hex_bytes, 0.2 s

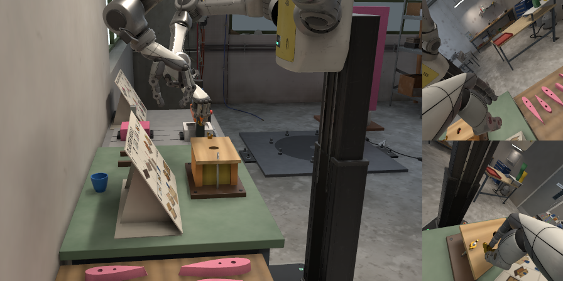R -32 446 1591, 0 100 1, 70 1 -72, 3, tips 16 37 134, 17 63 135, 7 49 68, -11 46 60. L -94 244 1052, 0 100 0, -99 0 -15, 36, tips 14 -25 134, 25 -77 136, 7 -77 135, -11 -44 71. Base. Camera 1448, 0 31 95, 100 -1 0

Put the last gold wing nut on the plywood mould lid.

7A18D58088118169CBFFF8027F27FD800800800800800800800800800800800800800800800A4B800800800800800800800800800800800800800800800
